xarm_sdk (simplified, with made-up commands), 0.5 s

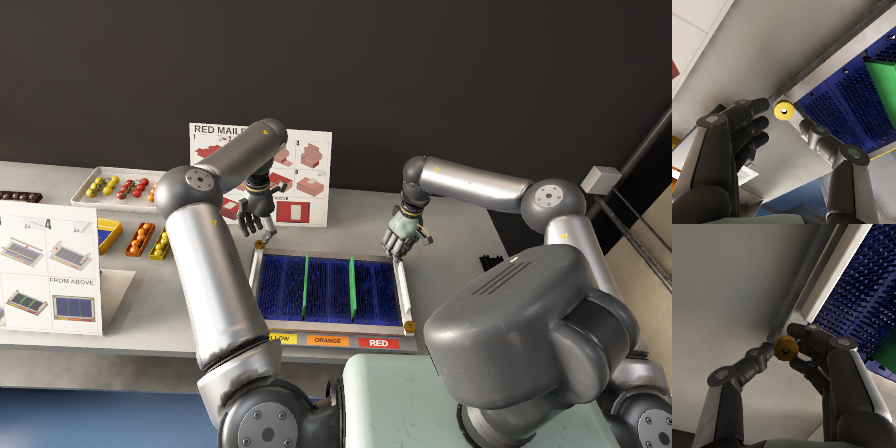R 628 -66 44, -7 0 -100, -51 86 3, 24, tips 0 -19 145, 23 12 146, 0 22 148, -23 13 146. L 634 330 83, -5 0 -100, -72 -70 3, 35, tips 0 28 145, 23 -25 147, 0 -25 147, -23 -25 147. Base. Camera -83 214 806, 73 -9 -68, -2 -99 11
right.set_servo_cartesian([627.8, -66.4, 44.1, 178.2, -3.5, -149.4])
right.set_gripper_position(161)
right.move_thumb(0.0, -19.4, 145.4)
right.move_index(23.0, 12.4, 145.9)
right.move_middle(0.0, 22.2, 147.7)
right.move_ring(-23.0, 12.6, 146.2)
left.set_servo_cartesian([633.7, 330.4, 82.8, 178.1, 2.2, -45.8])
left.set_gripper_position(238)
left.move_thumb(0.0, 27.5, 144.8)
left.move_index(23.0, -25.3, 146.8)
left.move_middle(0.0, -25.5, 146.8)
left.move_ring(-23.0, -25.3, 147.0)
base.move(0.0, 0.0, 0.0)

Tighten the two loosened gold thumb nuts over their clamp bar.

right.set_servo_cartesian([627.9, -66.4, 44.0, 178.2, -3.5, -149.4])
right.set_gripper_position(58)
right.move_thumb(0.0, -16.3, 144.4)
right.move_index(23.0, 11.8, 146.0)
right.move_middle(0.0, 14.1, 145.6)
right.move_ring(-23.0, 12.4, 146.2)
left.set_servo_cartesian([632.7, 330.5, 47.4, 178.1, 2.3, -45.8])
left.set_gripper_position(219)
left.move_thumb(0.0, 26.2, 144.9)
left.move_index(23.0, -24.0, 146.9)
left.move_middle(0.0, -24.1, 146.8)
left.move_ring(-23.0, -24.0, 146.8)
base.move(0.0, -0.1, 0.0)
